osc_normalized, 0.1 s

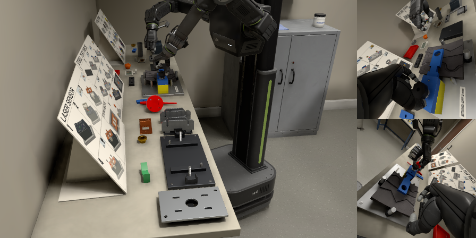R 398 -246 136, 0 -1 -100, 53 85 -1, 20, tips 13 17 90, 14 62 92, 5 37 62, -8 34 56, -18 33 50. L 456 -21 108, -1 -1 -100, -49 87 0, 27, tips 9 -13 105, 15 -67 106, 5 -38 59, -8 -33 54, -18 -33 48. Base. Camera 1083 1339 644, -41 -78 -47, -89 47 0

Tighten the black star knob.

[0.000, 0.000, 0.000, 0.000, 0.000, 0.000, 0.50, 0.000, 0.000, 0.000, 0.000, 0.000, 0.000, 0.000, 0.000, 0.000, 0.000, 0.000, 0.000, 0.000, 0.000, 0.000, 0.000, 0.000, 0.000, 0.000, 0.000, 0.000, 0.53, -0.001, -0.032, -0.001, 0.006, 0.034, 0.000, 0.000, 0.000, 0.000, 0.000, 0.000, 0.000, 0.000, 0.000, 0.000, 0.000, 0.000, 0.000]
